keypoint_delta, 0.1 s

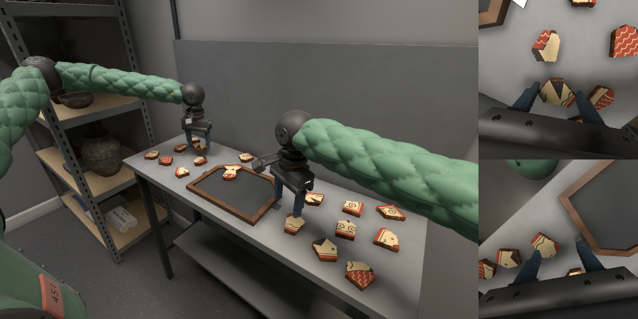R 118 408 456, 0 100 1, -47 -1 88, 67. L -176 426 840, 0 100 0, -95 0 31, 70. Base. Camera 1286, -1 51 86, 100 2 0

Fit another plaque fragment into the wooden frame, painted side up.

R533505450484499491513500503 L500500500509500499488500499 B500500500
